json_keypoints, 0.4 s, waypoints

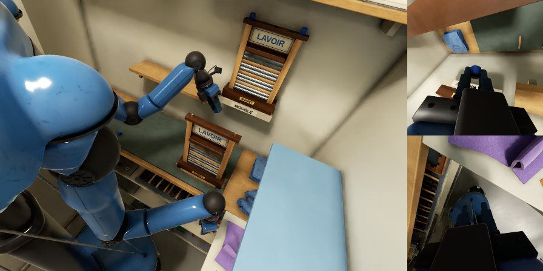R 321 -385 901, 0 0 -100, -58 -82 0, 26. L 618 -125 1210, 36 -38 -85, 22 92 -31, 21. Base. Camera 39 -481 1696, 59 40 -70, 67 -73 15
{"right": {"points": [320.9, -385.4, 1021.3, 333.9, -366.2, 901.3, 307.2, -404.0, 901.3]}, "left": {"points": [574.2, -80.2, 1312.6, 622.3, -106.6, 1204.0, 613.2, -144.2, 1216.8]}, "base": [0.0, 0.0, 0.000]}

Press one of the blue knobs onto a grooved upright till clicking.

{"right": {"points": [320.6, -385.6, 1021.6, 333.6, -366.3, 901.6, 307.0, -404.1, 901.5]}, "left": {"points": [520.1, -177.9, 1346.2, 572.7, -212.4, 1243.6, 563.6, -230.0, 1246.7]}, "base": [0.1, 0.1, 0.000]}
